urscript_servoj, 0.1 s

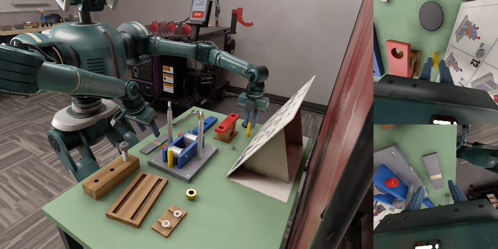R joints 106 32 -119 130 -98 41 10, 314 -18 79, 2 42 -91, -100 3 0, 60. L joints 82 33 -86 58 -96 86 -65, 598 276 61, 0 0 -100, 100 -1 0, 19. Torso joints 354. Base. Camera 827 -572 522, -47 74 -49, 84 54 1
servoj([1.8430, 0.5580, -2.0832, 2.2674, -1.7085, 0.7176, 0.1740]) # right
rq_move(116) # right
servoj([1.4281, 0.5843, -1.5025, 1.0192, -1.6720, 1.4966, -1.1412]) # left
rq_move(210) # left
set_torso([0.354])
set_base([0.000, 0.000, 0.0000])

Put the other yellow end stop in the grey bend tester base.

rq_move(255) # left
set_base([0.000, 0.000, 0.0002])
